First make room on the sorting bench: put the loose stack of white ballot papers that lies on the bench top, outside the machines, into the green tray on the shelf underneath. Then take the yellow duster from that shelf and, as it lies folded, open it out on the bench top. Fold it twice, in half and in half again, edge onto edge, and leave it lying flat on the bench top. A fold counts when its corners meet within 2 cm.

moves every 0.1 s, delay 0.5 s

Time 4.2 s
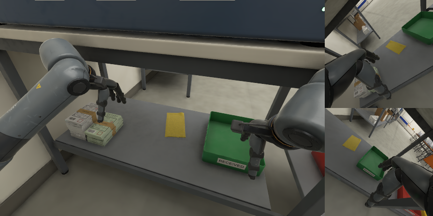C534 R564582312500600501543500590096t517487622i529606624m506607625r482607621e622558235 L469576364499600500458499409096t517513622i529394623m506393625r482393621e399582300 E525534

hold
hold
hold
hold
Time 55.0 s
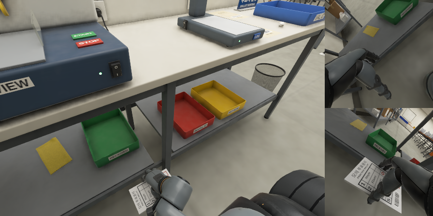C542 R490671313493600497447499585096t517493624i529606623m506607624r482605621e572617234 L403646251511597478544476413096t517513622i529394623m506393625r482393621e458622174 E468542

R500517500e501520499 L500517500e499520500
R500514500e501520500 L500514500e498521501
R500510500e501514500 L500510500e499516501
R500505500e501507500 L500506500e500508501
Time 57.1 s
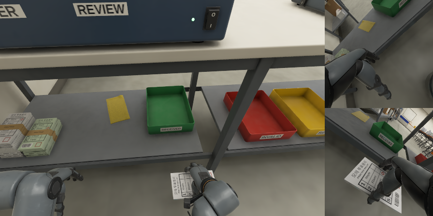C545 R532668308493600501494499600096t517493624i529606623m506607624r482605621e567616199 L425643294499597476497476403096t517513622i529394623m506393625r482393621e437621201 E496545

R496488511
R492476523
R491471528e507514535
R491472527e511513538
R491473527e502512537
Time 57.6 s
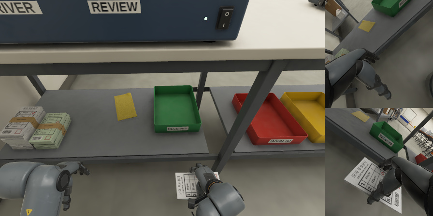C545 R534668307493600501497499600096t517493624i529606623m506606624r482605621e566616197 L427643297498597476494476403096t517513622i529394623m506393625r482393621e437621203 E498545

R491474529e496511538
R491479532e504508544
R491483536e506506547
R491488539e498504546
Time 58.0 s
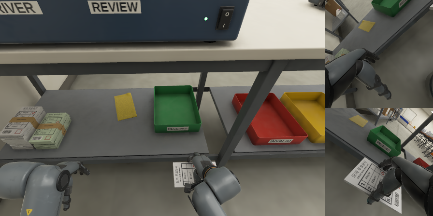C545 R532658316493600501497499600096t517493624i529606623m506606624r482605621e566620206 L427643297498597476494476403096t517513622i529394623m506393625r482393621e437621203 E498545

R491491541e494501545
R490493542e500497546
R491493542e503494546
R492493542e498492542
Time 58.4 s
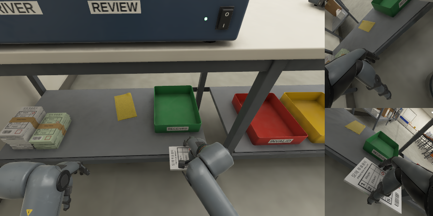C545 R528649329493600501498499600096t517493624i529606623m506606624r482605621e567625223 L427643297498597476494476403096t517513622i529394623m506393625r482393621e437621203 E498545

R493494542e493491538
R494496541
R495498540
R496500540e497486533
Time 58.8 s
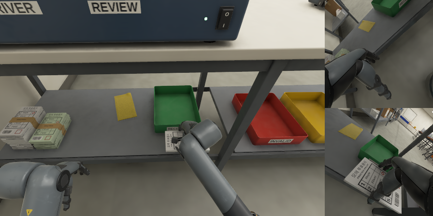C545 R524645347493600501498499600096t517493624i529606623m506606624r482605621e567625244 L427643297498597476494476403096t517513622i529394623m506393625r482393621e437621203 E498545

R497501540e500483533
R499501540e500481532
R498501539e495481531
R499501539
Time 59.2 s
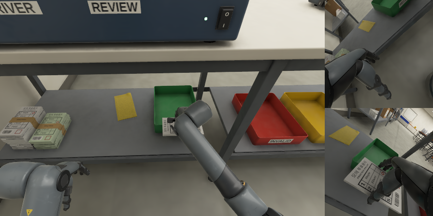C545 R521643365493600500498500600096t517493624i529606623m506606624r482605621e565621262 L427643297498597476494476403096t517513622i529394623m506393625r482393621e437621203 E498545

R499501539
R498504535
R498509528e494478522
R500517516e499486513
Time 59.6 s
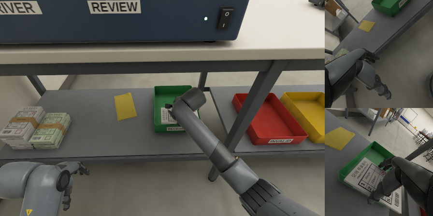C545 R520643383493600500498499600096t517493624i529606623m506606624r482605621e563614277 L427643297498597476494476403096t517513622i529394623m506393625r482393621e437621203 E498545

R502521507
R500516501
hold
hold
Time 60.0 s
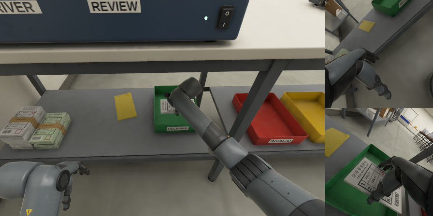C545 R519644398493600500498500600096t517493624i529606623m506606624r482605621e558604289 L427643297498597476494476403096t517513622i529394623m506393625r482393621e437621203 E498545

hold
R499512499e501499501
R498523499e500498502
R499526500e496499501
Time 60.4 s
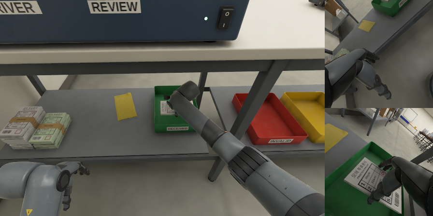C545 R519651402493600501498499600096t517493624i529606623m506606624r482605621e556600293 L427643297498597476494476403096t517513622i529394623m506393625r482393621e437621203 E498545

R499524500e492500501
R499519499
R500514499
R499511500
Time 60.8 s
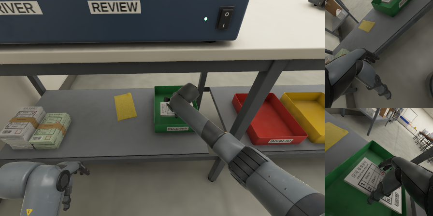C545 R519655401493600501498499600096t517493624i529606623m506606624r482605621e557600293 L427643297498597476494476403096t517513622i529394623m506393625r482393621e437621203 E498545

R500510500
R500506500
hold
hold
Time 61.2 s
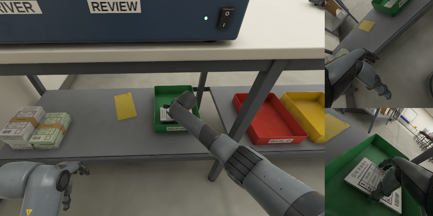C545 R519664401493600501498499600096t517493624i529606623m506606624r482605621e554600293 L427643296498597476494476403096t517513622i529394623m506393625r482393621e437621203 E498545

Rt501514502i500492502m499499500r500496501
Rt500505501i500497501r500499500
Rt500499500i500501500m500501500r500501500
Rt500499500i500502499r500501500
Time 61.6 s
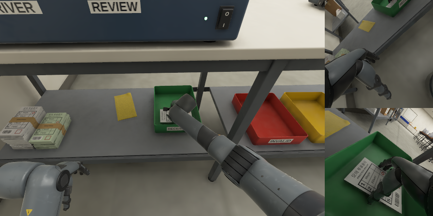C545 R518668402493600502498498600096t517493624i529605623m506606624r482605621e552600294 L427643297498597476494476403096t517513622i529394623m506393625r482393621e437621203 E498545

Rt500499500i500502499m500502500r500502500
Rt500498500i500502498m500503500r500503499
Rt500494497i501506496m500508497r499506497
Rt500488494i501508496m500509496r499506496
Rt500489494i501506497m500508496
Rt500494497i500501500m500502499
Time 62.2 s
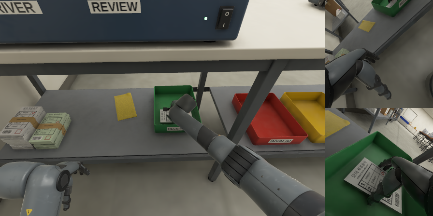C545 R518668401493600502498498600096t517491623i529607623m506607623r482606621e552600294 L427643297498597476494476403096t517513622i529394623m506393625r482393621e437621203 E498545

Rt500499500i500498502m500498501
hold
Rt500501500i500499501
hold
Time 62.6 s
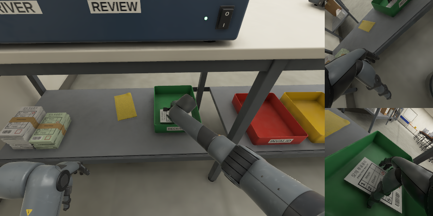C545 R519668401493600501498499600096t517484620i530613619m506614621r482612618e552600294 L427643297498597476494476403096t517513622i529394623m506393625r482393621e437621203 E498545

hold
hold
hold
Lr501508501
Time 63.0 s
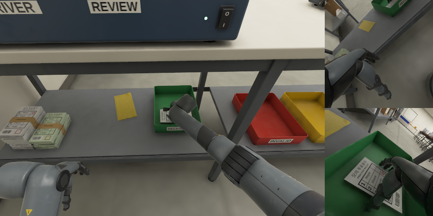C545 R519668401493600501498499600096t517479618i530614620m506615620r481614617e552599294 L427643297498597476494476403096t517513622i529394623m506393625r482393621e437621203 E498545

Lr503537497
Lr505562472
Lr504554453
Lr501527452
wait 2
Lr500500497
R500493500 L501500507501499500500t500495501i499505501m500506500e493500504
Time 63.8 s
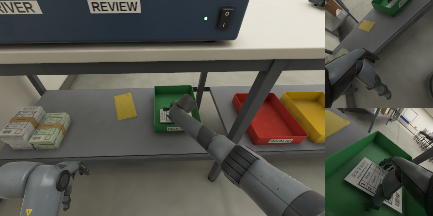C545 R518668401493600501498499600096t517480618i530613620m506614621r481614617e552599294 L427643297498597476494476403096t517513622i529394623m506393625r486433616e437621203 E498545

R500479500 L504500522503498500500t500489502i499511501m500511500e479501513
R500469500 L505500532504497500500t500486502i499511501m500512500e476504521
R501466500 L505500534505497500500t500488501i499512500m500512500
R501467499 L505500534505497500500t500493500i499512500m500512500e491505526
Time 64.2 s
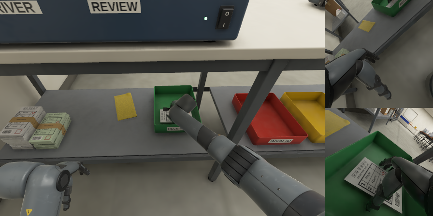C545 R518668401493600501498499600096t517480618i530613620m506614621r481614617e552599294 L427643297498597476494476403096t517513622i529394623m506393625r487460568e437621203 E498545

R500467498 L506499535505497500500i499511500m500512500e492504526
R500472490 L506499535505497500500t500497498i499511500m500512500
R501479479499500499500 L505500535505497500500t500492499i499512500m500512500
R503487466499500498500 L505500534505497500500t500489500i499511500m500512500
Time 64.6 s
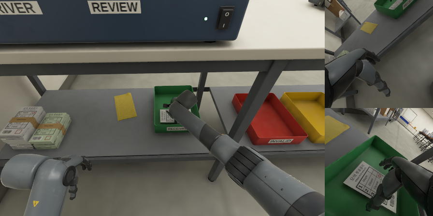C545 R518660401493600502498498600096t517480618i530613620m506614621r481614617e555600293 L429643305499598479497479402084t517504623i528404625m506403625r487460567e430622209 E498545

R503494454 L506500534505497500500t500488500i499506500m500505500
R503499448499500498500e524522467 L506500534506497500500t500488500i500504500m500504500
R503501445499500497500 L505500535506497500500t500501500m500501500
R503501445499500497500 L506500535505497500500t500493499i500506499m500507499r500500498e497499525
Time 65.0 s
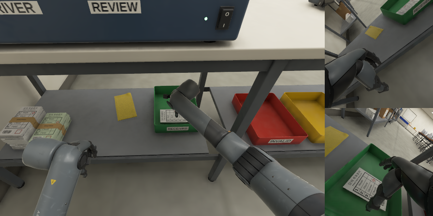C545 R519646399493600502498498600096t517480618i530613620m506614621r481614617e561601292 L431643320499599485502485401061t517496624i527418625m506418625r487460567e427624221 E498545

R504502445498499497500 L506500534505497500500t500499500i500500499m500501500r500500499e489496524
R506505446 L504502534504496500500t500495500i500499500e492495525
R509510448497500499500 L504503535503496500500t500494499i500501500m500501499
R511515449 L505504535502497500500t501483496i499508498m500508497r500499498
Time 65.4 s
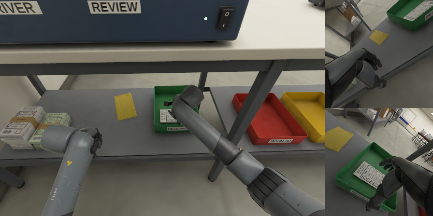C545 R520643381495600502498498600096t517480618i530613620m506614621r481614617e570610280 L433643335500600492506492400037t517482624i526429625m506428625r487460567e429625232 E498545

R513517450496500499500 L505505535501497500500t500498500i500501500m500501500r500500501
R514519450496500499500 L504505535500496500500t500504502i500496501m500496502
R514520451496500500500e520497456 L504505535500496501500t499508502m500494502
R515520451497500500500e520493456 L505505535501496500500
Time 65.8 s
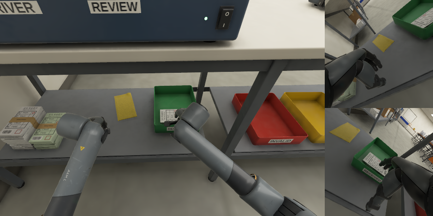C545 R522643358499600501497499600096t517480618i530613620m506614621r481614617e578617264 L436643351500600498511498401032t517479623i526431624m506431624r487460566e427624243 E498545

R515519452497500500500 L505506535501496500500e502487529
R519517456497500500500 L505506534501496500500e497484530
R526514463497500500500 L504505535501496500500e500482530
R536511473 L504506535501497500500
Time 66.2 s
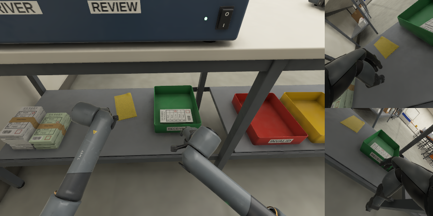C545 R527650336500600497498503600096t517480618i530613620m506614621r481614617e585619245 L438645366500600499516499401023t517473623i525433624m506433624r487460566e429621257 E498545

R545508483 L504506535500497500500
R551505489 L504508532500497500500
R553504491 L504510527501498500500
R553502493 L502514520501499500500e505482519
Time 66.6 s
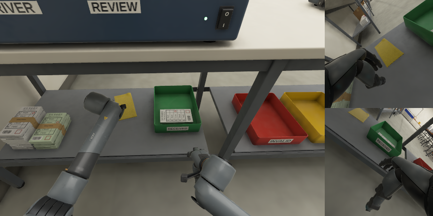C545 R534658315500600493498507600096t517480618i530613620m506614621r481614617e594615226 L440648382500600500523500403030t517476623i526430625m506430625r487460567e430615270 E498545

R553501493 L500517516501499500500e503483516
R552496494 L498514511e504488511
R551488495500499499500
R549480497500498499500
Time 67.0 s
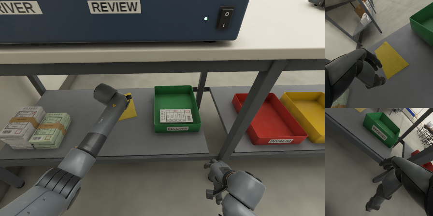C545 R552661306500600492498508600096t517480618i530613620m506614621r481614617e604603212 L442650397500600499527499404030t517476623i526430625m506430625r487460567e435606284 E498545

R547474499500497500500
R546471500499497500500
R545471500499497499500e508454500
R545470501500497499500e500472492
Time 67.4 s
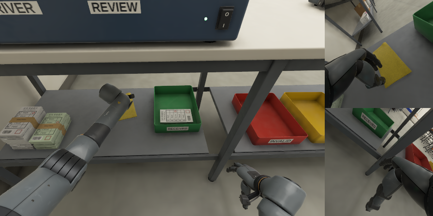C545 R575661303500600492497508600096t517480618i530613620m506614621r481614617e613586204 L442656404500600500529500404030t517476623i526430625m506430625r487460567e438598292 E498545

R546470501500497499500e495489486 L500500500
R535476500500498500500e495498489
R516489500e497502494
R504497500
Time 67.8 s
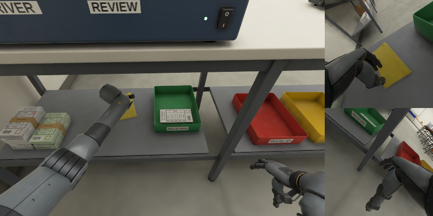C545 R596651302500600491493508599096t517480618i530613620m506614621r481614617e620564203 L442657404500600500529500404030t517476623i526430625m506430625r487460567e438598292 E498545

L500500500
hold
L499506499
L496516497
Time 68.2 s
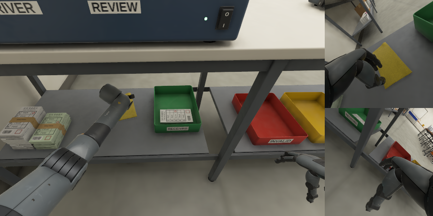C545 R614639302500600492489508599096t517480618i530613620m506614621r481614617e619556199 L442657404500600500529500404030t517476623i526430625m506430625r487460567e438598292 E498545

L496522496500499500500
L498520498
L500515500
L500514500
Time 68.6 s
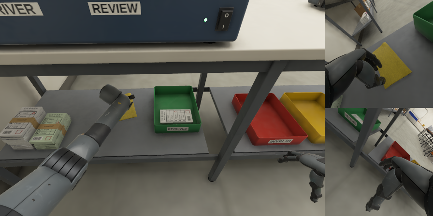C545 R615638302500600492489508599096t517480618i530613620m506614621r481614617e619557198 L442657404500600500529500404030t517476623i526430625m506430625r487460567e438598292 E498545

L500511500
hold
hold
hold
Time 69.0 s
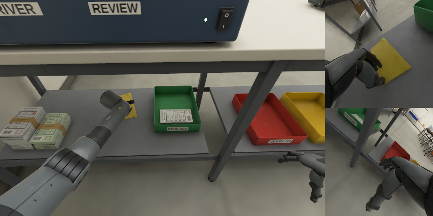C545 R615638302501600492489508599096t517480618i530613620m506614621r481614617e619557198 L440665403500600500530500404030t517476623i526430625m506430625r487460567e440598292 E498545

L499503499e498504499
L499504499
hold
hold
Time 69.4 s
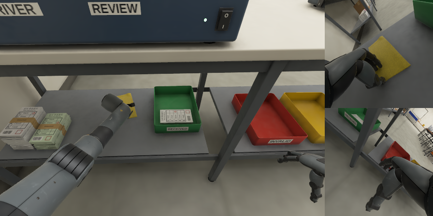C545 R615638302501600492489508599096t517480618i530613620m506614621r481614617e619557198 L440669403500600500530500404030t517477623i526430625m506430625r487460567e442596293 E498545

hold
Lt500494500i499505500m500505500
L500504499
Li499506500m500505500
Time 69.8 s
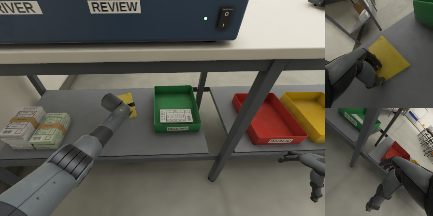C545 R615638302501600492489508599096t517480618i530613620m506614621r481614617e619557198 L440668404500600500530500404030t516477623i526430625m506430624r487460567e441597293 E498545

Lt501496500i499506500m500505500
Lt501496500i499506500m500505500
Li499506499m500505500
Lt500496500i499506499m500505500
Lt500496500i499506500m500504500
Lt500496500m500504500
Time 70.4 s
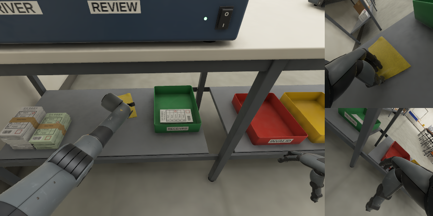C545 R615638302501600492489508599096t517480618i530613620m506614621r481614617e619557198 L440668404500600500530500404021t516472623i525435625m506435624r487460567e442596294 E498545

Lt500496500i500505500m500504500
Lt500496500i499506499m500504500
Lt500496500i499506499m500504500
Lt500495500m500505500
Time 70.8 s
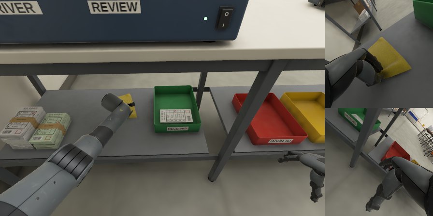C545 R615638302501600492489508599096t517480618i530613620m506614621r481614617e619557198 L440668404500600500530500404010t517469623i524442624m506441624r487460567e442596294 E498545

Lt500499500m500505500
Lt501497499i500502499
Lt501488497i499506498m500504498r500500499
Lt502480494i499509497m500507496r500500497
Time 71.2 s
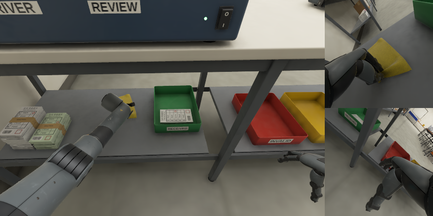C545 R615638302501600492489508599096t517480618i530613620m506614621r481614617e619557198 L440668404500600501530500404002t516465624i524448625m506446624r487460567e442596294 E498545

Lt503475491i499511495m500509494
Lt503475491i499512495r500500497
Lr500500497
Lr500500497
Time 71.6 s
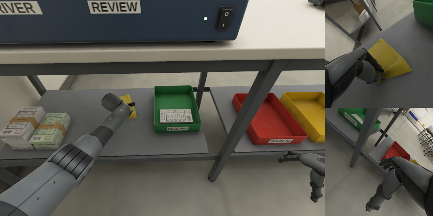C545 R615638302501600492489508599096t517480618i530613620m506614621r481614617e619557198 L440668404500600501529501404000t516466625i524450625m506449625r487460567e442596294 E498545

Lr500500497
Lr500500497
L499501498
L499494498r500499498
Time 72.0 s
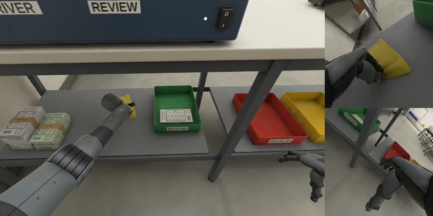C545 R615638302501600492489508599096t517480618i530613620m506614621r481614617e619557198 L440668404500600500530500404000t516464624i524449625m506450624r487460564e442597294 E498545

L499487499r500499498
L499483499
L501481497r500499499
L504480494
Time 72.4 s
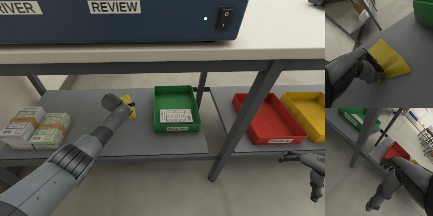C545 R615638302501600492489508599096t517480618i530613620m506614621r481614617e619557198 L441668404500600500530500404000t516464624i524449625m506450624r487460560e442597294 E498545

L505478491r500498499
L505476489
L504481491
L503490495
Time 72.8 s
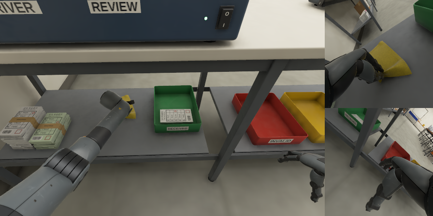C545 R615638302501600492489508599096t517480618i530613620m506614621r481614617e619557198 L440663403500600500530500404000t516464624i524449625m506450624r487459557e439599291 E498545

hold
hold
hold
hold
